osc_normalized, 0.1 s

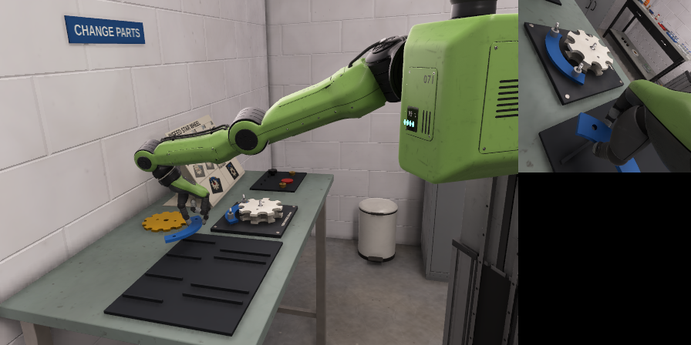R 479 -481 73, 3 7 -100, -100 -3 -3, 12, tips 14 28 124, 15 67 125, 6 44 65, -10 41 57. Base. Camera 507 564 512, -19 -94 -29, -98 21 -5

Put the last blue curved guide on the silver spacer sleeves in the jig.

[0.003, 0.000, 0.014, 0.034, -0.002, 0.044, 1.00, 0.000, 0.000, 0.000, 0.000, 0.000, 0.000, 0.000, 0.000, 0.000, 0.000, 0.000, 0.000, 0.000, 0.000, 0.000]
